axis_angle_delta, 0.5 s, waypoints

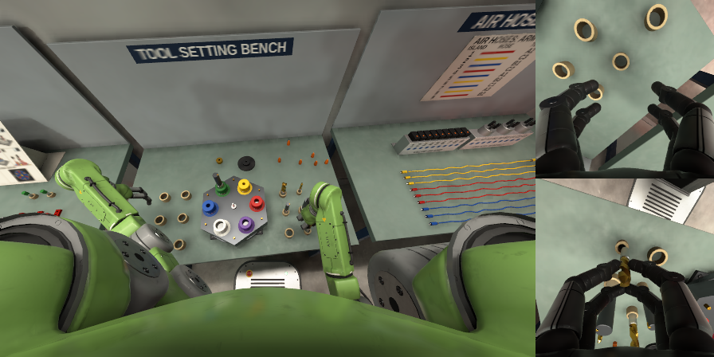R 314 -170 113, 1 0 -100, -38 92 0, 8, tips 19 -12 146, 18 12 146, -18 5 142, -18 -5 142. L 360 535 161, 0 0 -100, -71 71 0, 71, tips 18 43 146, 18 -43 147, -18 -43 147, -18 43 147. Base. Head 0 60. Camera 98 1 847, 50 0 -87, 0 -100 0

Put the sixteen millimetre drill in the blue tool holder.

right position: 2.4 11.6 7.0; rotation: -0.05 0.10 -0.99 2.3; gripper: 0.0; thumb: 0.0 1.5 -0.7; index: 0.0 -2.3 -1.1; middle: 0.0 -1.3 -0.7; ring: 0.0 1.3 -0.7
left position: 0.0 0.0 0.0; rotation: 0.97 -0.24 -0.01 0.1; gripper: 7.1; index: 0.0 0.0 0.0; middle: 0.0 0.0 0.0; ring: 0.0 0.0 0.0
base: 0.0 0.0 0.0
